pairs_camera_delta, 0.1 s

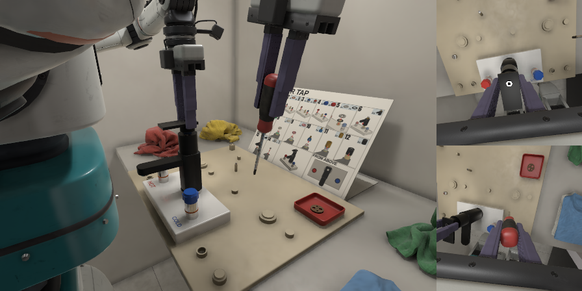R 87 -69 391, -9 85 52, 52 49 -70, 29. L -76 -59 552, 2 93 36, 50 30 -81, 41. Base. Camera 382, -2 -93 -36

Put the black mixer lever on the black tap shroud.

R: position x=+0 y=+0 z=+0 grip=-28 | L: position x=+0 y=+2 z=+1 grip=-10 | base forward=+0 left=+0 turn_left=+0.0
